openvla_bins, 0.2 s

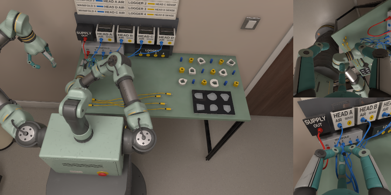R -305 -205 1308, 22 -71 67, 70 60 40, 8, tips 0 -9 145, 12 7 146, -11 6 146. L -478 -171 1105, 13 54 83, 3 -84 54, 74, tips 0 45 147, 39 -23 147, -39 -22 146. Base. Camera 2035, 5 -53 -85

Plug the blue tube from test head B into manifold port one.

119 127 158 129 135 123 0 128 129 128 128 127 128 127 127 128 128 128 128 128 128 128 134 128 128 128 128 128 128 128 128 128 128 128 128
